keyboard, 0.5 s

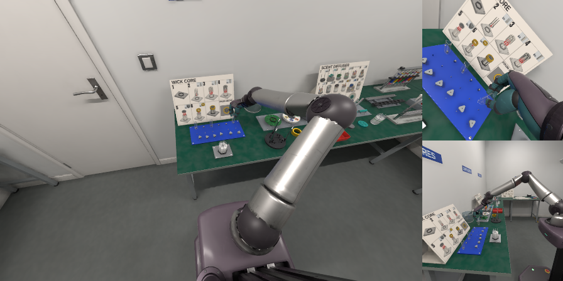R 142 601 674, -1 100 0, -50 -1 87, 9, tips 16 35 125, 24 59 126, 7 59 126, -10 41 61, -22 40 55. Base. Head -9 52. Camera 1517, 0 79 62, 100 0 0

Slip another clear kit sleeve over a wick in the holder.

> a18 r15 s59 q21 x9
